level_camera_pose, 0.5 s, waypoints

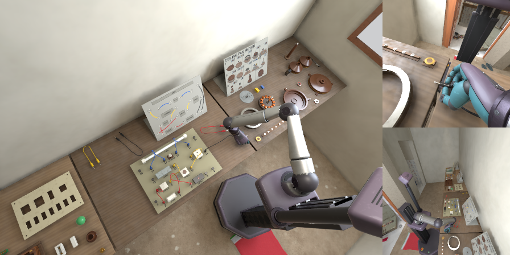R 496 1326 512, 38 89 26, 57 0 -82, 3, tips 18 33 106, 18 57 108, 6 43 74, -10 40 66, -21 39 59. Base. Camera 1323, 8 91 40, 100 -9 0
R624832378538589526557500418003t500500500i500500500m500500500r500500500l500500500 B500500500

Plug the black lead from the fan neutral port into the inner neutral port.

R624832378538589526556500417000t500504499i500497499m500500495r500500495l500500495
